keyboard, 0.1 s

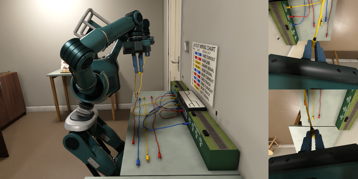R 12 148 750, 5 98 -19, 98 -1 22, 11. L 87 146 1305, 9 98 17, -94 3 33, 10. Base. Camera 508, -2 30 95, 100 5 0

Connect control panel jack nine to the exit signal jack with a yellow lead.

R> d8 f5 q3 x11 L> d3 f5 s21 e3 x10
